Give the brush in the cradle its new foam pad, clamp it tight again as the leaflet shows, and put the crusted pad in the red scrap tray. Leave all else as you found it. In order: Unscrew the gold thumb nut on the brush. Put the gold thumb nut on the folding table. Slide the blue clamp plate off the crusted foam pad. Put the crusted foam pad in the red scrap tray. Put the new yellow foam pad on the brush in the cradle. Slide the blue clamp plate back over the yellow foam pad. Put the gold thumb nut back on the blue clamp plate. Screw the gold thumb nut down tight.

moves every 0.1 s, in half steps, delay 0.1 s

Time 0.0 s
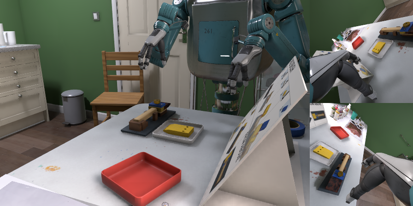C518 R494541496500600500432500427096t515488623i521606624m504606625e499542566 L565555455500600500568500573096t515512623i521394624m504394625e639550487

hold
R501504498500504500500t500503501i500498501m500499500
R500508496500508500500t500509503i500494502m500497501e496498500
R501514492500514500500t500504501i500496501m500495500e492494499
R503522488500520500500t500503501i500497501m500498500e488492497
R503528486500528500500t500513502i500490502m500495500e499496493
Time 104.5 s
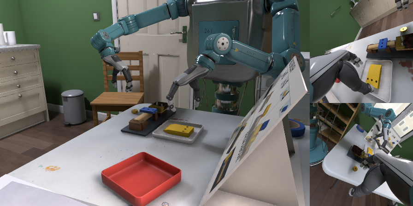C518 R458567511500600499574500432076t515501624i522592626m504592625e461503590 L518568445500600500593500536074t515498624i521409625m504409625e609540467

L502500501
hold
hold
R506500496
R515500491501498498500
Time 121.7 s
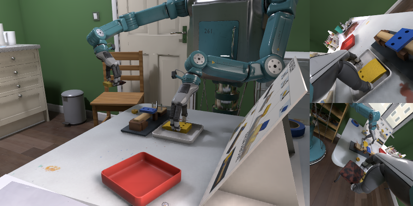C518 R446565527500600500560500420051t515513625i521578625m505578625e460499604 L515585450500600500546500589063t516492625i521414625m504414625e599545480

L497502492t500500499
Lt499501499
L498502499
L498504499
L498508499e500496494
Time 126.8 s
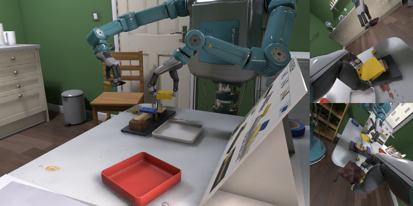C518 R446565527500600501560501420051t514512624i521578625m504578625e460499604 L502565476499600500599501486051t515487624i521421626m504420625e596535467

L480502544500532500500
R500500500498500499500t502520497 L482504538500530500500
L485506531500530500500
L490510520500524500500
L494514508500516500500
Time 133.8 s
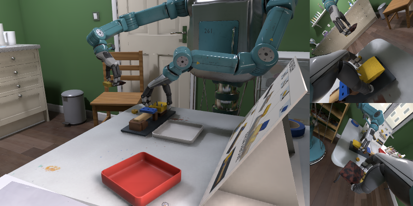C518 R446565527500600500560500420051t515512624i521578625m504578625e460499605 L497581486500600500590500457074t515498624i521409626m504408625e588536472

L497486492500502500500
L495482487500504500500
L492486482
L488490478500502500500
L485494472500502500500
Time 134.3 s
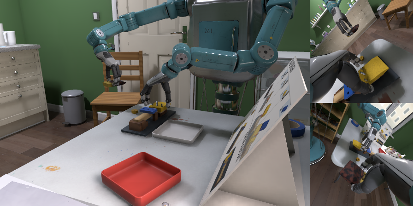C518 R446565527500600500560500420051t515512624i521578625m504578625e460499605 L495578484500600500590500455074t515498624i521409626m504408625e587534471

L484494470
L484496470
L483498467
L483500467
L483500467500502500500
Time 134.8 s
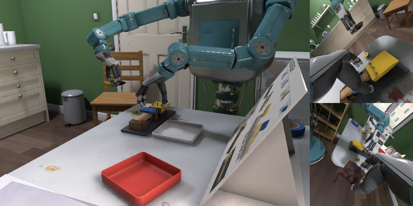C518 R446565527500600500560500420051t515512624i521578625m504578625e460499605 L491577476500600500589500455074t515498624i521409626m504408625e582529469

L486500471t501498500i500501500m501501500
L488504476t501492500i500504500m501502499
L490508481t500498500i500501500m500501500
L493508486t500494500i500504500m500503500
L495506491t500502500i500499500m500501500
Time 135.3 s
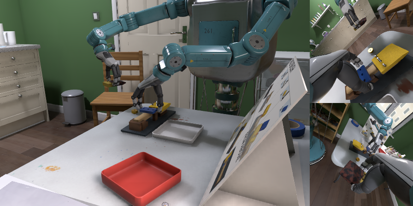C518 R446565527500600500560500420051t515512624i521578625m504578625e460499605 L488577469500600500589500454068t515493624i521411626m504410625e577525470

Lt500502500
Li500499500
hold
hold
Lt500494500i500505500m500506500
Lt500489500i500510500m500511500
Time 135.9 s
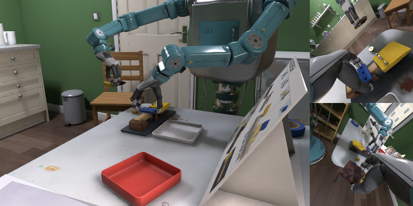C518 R446565527500600500560500420051t515512624i521578625m504578625e460499605 L487578468500600500589500454069t515495624i521411626m504411625e576524470

Lt500488500i500511500m500512500
Lt500498500i500501500m500501500
Lt500495500i500501500m500499500
Lt500490499i500504499m500501499
Lt500489499i500506500
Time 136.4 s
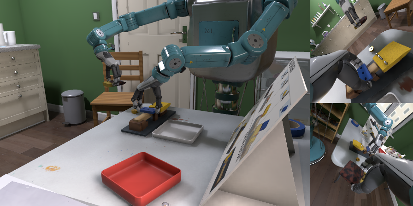C518 R446565527500600500560500420051t515512624i521578625m504578625e460499605 L487578468500600500589500454054t515487625i521418626m504418625e576524470

Lt501489498i500509499m500506499
Lt501489499
Lm500506500
hold
L500498500
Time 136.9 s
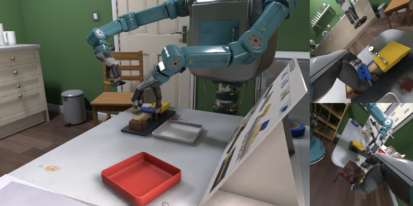C518 R446565527500600500560500420051t515512624i521578625m504578625e460499605 L487578468500600500589500454051t515486624i521420625m504419625e576524470

L500494500
L500488500
L500480500
L501476503
L501476507
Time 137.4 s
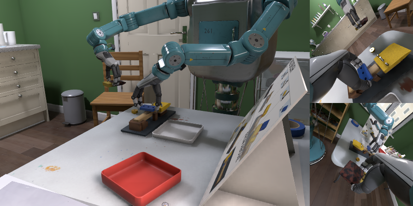C518 R446565527500600500560500420051t515512624i521578625m504578625e460499605 L487575468500600500589500454051t515486624i521420625m504420625e577524469

L506478511
Rt502520497i499489498m501492497 L510482517
L514486525
L516488530e521510491
L518492531
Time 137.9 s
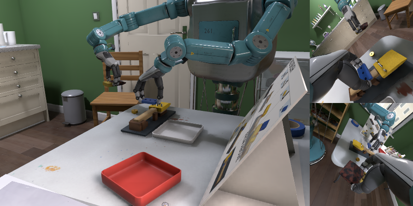C518 R446565527500600500560500420051t515512624i521578625m504578624e460499605 L490570472500600500589500454051t515486624i521420625m504420625e580525468

L518496531
L518498531
L516500530
L514502529
L510504523
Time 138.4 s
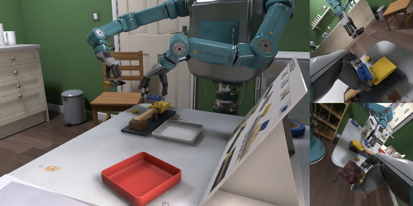C518 R446565527500600500560500420051t516512624i521578625m504578624e460499605 L494569480500600500589500454051t515486624i521420625m504420625e584529467

L507508516
L503510508
L503512503
hold
hold
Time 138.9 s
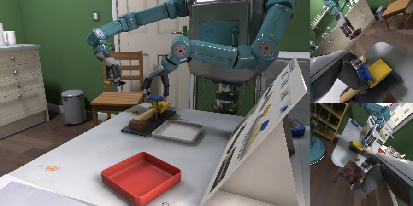C518 R445565527500600500560500420051t516512624i521578625m504578624e460499605 L495572483500600500589500454051t515486624i521420625m504420625e586531468

hold
Rt500519497m501492499 L500502500
hold
L501502503
L501502503500502500500
L501504503
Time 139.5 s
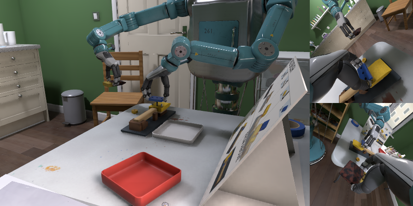C518 R445565527500600500560500420051t515512624i521578625m505578625e460499605 L496572484500600500589500454051t515486624i521420625m504420625e586531468

L502504501
L502506501
L500506500
L500506500
L500506500
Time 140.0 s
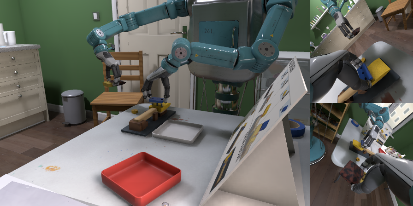C518 R446565527500600500560500420051t515512624i521578625m505578625e460499605 L496573484500600500588500453051t515486624i521420625m504420625e587532468

L500506500
L500504500
L500502500
L500502500
hold
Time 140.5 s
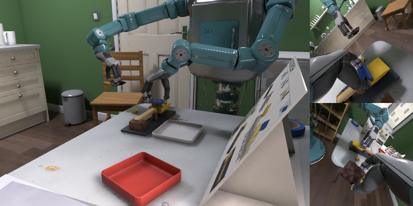C518 R446565527500600500560500420051t515512624i521578625m505578625e460499605 L496575484500600500588500453051t515486624i521420625m504420625e587532469

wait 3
L500502500
hold
L500504500
L500506500
L500508500
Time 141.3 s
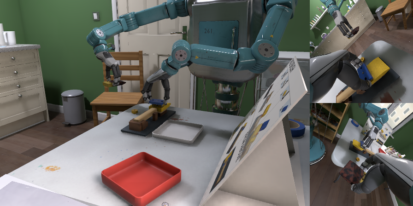C518 R446565527500600500560500420051t515512624i521578625m505578625e460499605 L496575484500600500588500453051t515486624i521420625m504420625e587532469

L500508500
L500506500
L500506500
Rt501520497m499492498 L500506500
L500506500
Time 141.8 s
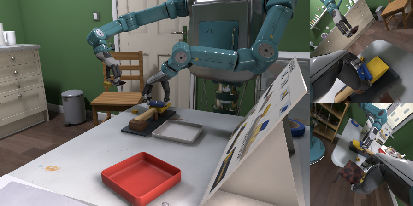C518 R446565527500600500560500420051t515512624i521578625m505578625e460499605 L496577484500600500588500453051t515486624i521420625m504420625e587533469

L500504500
L500504500
hold
hold
hold
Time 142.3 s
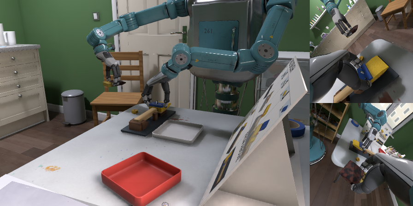C518 R446565527500600500560500420051t515512624i521578625m504578625e460499605 L496578484500600500588500453051t515486624i521420625m504420625e587533470

Lt501494500i500504500m500503500
Lt500499500i500500501m500501500
Lt500501500i500499500m500499500
L500502500t500501500i500498500m500498500
Lt500502500i500498500m500497500
Lt500503500i500497500m500497500
Lt500507500i500494500m500494500
hold
Lt500504500
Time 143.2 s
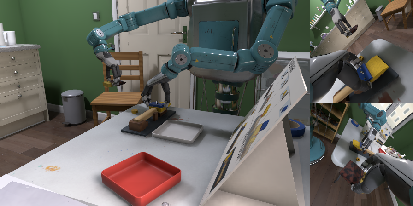C518 R446565527500600500560500420051t515512624i521578625m504578625e460499605 L496578484500600500588500453058t515490625i521416626m504416626e587533470

hold
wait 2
L500492500
L500482500
L498472499500498500500
L498470499500496500500t500498500i500502500m500502500
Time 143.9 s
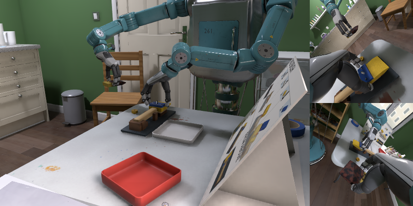C518 R445565527500600500560500420051t515512624i521578625m504578625e460499605 L496577484500600500588500453068t515495625i521412626m504412626e587533469

L495470502500490500500t500497500m500501500
L489474506500484500500t500499500i500501500m500502500
L477480514500480500500m500500499
L463486522500476500500t500497500i500502500m500502500
L457490526500474500500t500499500i500501500m500502500
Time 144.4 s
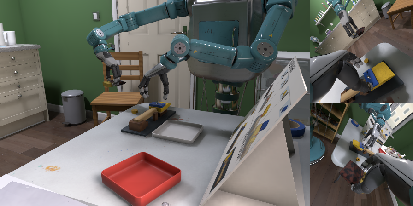C518 R446565527500600500560500420051t515512624i521578625m504578625e460499605 L493570485500600500593500463064t515493625i521413626m504413625e585532469

L454494527500474500500t500496500i500504500m500505500
L457500526500478500500t500496500i500504500m500505500
L457506526499480502500i500504500m500505500e467488523
L457512526499480502500t500496500i500505500m500504500e467482517
Rt500520497i500489499 L460516525500480500500t500496500i500505500m500504500e465478516
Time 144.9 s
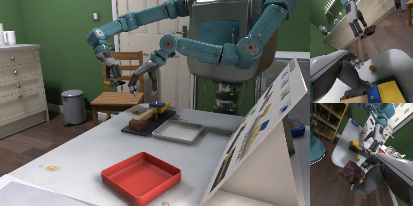C518 R446565527500600500560500420051t515512624i521578625m504578625e460499605 L482569492500600500599500483055t515489625i521418626m504419625e576530477

L466522521500480500500e469482518
L472524515499480502500t500496500i500503500m500502500e476484516
L481528510499484502500i500503500m500502500e483488510
L489530506500490500500t500499500i500501500m500501500e488488504
L493534501500494500500t500499500e491492501
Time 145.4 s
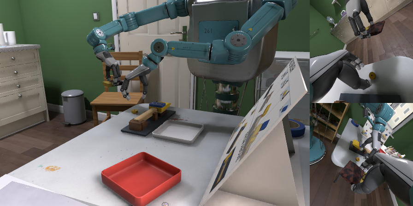C518 R445565527500600500560500420051t515512624i521578626m504578625e460499605 L473575497500600500600500501045t516484625i521423626m504423625e568525481

L496532500e493492501
L499528502e496494500
L500520500e496494500
L500512500e498498499
hold
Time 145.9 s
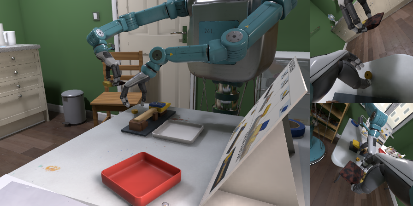C518 R446565527500600500560500420051t515512624i521578626m504578625e460499605 L472582497500600500600500503044t516483625i521424626m504424625e566523481

hold
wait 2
L500502500
L500504500e497494497
L500506500e497492497
L500508500500498500500e497492497
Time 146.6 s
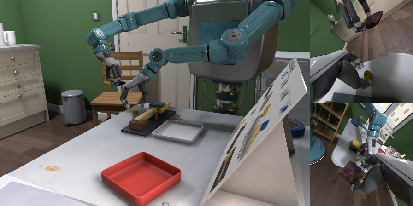C518 R446565527500600500560500420051t515512624i521578626m504578625e460499605 L472583497500600500600500503044t516483625i521424626m504424625e566523481

L500512500e496496498
L500514500e496496500
L500514500e495496502
L498512499e497494503
L498512499
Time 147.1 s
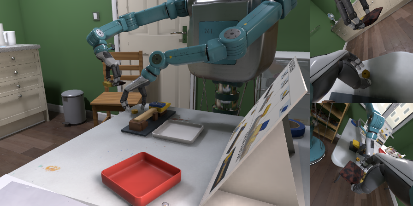C518 R446565527500600500560500420051t515512624i521578626m504578625e460499605 L472586497500600500600500504044t516483625i521424626m504424625e565521481

L498510499
L500510500
L502506501
hold
hold
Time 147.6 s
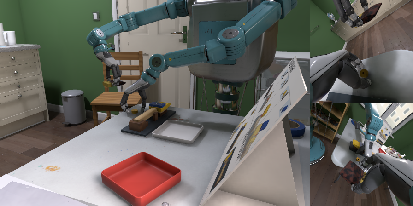C518 R446565527500600500560500420051t515512624i521578626m504578625e460499605 L472589497500600500600500504044t516483625i521424626m504424625e565521482

hold
L498500499t500494500i500506500m500505500
L499502497t500488500i500512500m500511500
Lt500488500i500512500m500512500
Lt500495499i500504499m500502500
Lt500488497i499508498m500504499
